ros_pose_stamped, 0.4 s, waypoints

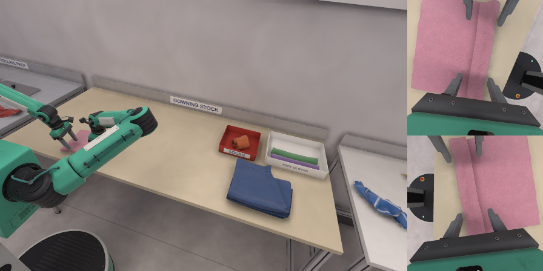R 508 -58 48, -2 30 -95, 98 18 3, 60. L 480 85 47, 10 -29 -95, -98 -18 -4, 60. Base. Camera -225 -852 901, 76 18 -62, 28 -96 7
right_pose: {position: {x: 0.5083, y: -0.0579, z: 0.0484}, orientation: {x: -0.632, y: -0.759, z: -0.111, w: 0.106}}
right_gripper: {position: 0.0604}
left_pose: {position: {x: 0.4799, y: 0.0848, z: 0.0473}, orientation: {x: 0.758, y: -0.635, z: 0.130, w: 0.080}}
left_gripper: {position: 0.0600}
base: {forward: 0.0000, left: 0.0000, turn_left: 0.000}

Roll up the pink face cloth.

right_pose: {position: {x: 0.5073, y: -0.0585, z: 0.0462}, orientation: {x: -0.634, y: -0.758, z: -0.100, w: 0.114}}
left_pose: {position: {x: 0.4786, y: 0.0851, z: 0.0452}, orientation: {x: 0.760, y: -0.632, z: 0.119, w: 0.093}}
